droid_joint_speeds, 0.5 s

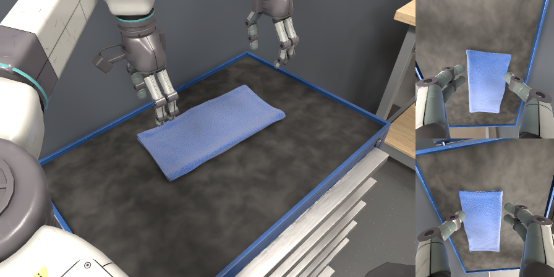R joints 108 44 -80 80 -86 107 42, 588 -232 158, 0 0 -100, -100 8 0, 69, tips 0 -44 146, 12 42 147, -12 43 147. L joints 118 19 -98 64 -73 97 40, 614 54 157, 0 0 -100, 100 -9 0, 70, tips 0 44 146, 12 -43 147, -12 -43 147. Torso joints 230. Camera 153 296 554, 56 -45 -70, -66 -75 -5

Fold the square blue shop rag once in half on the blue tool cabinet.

done
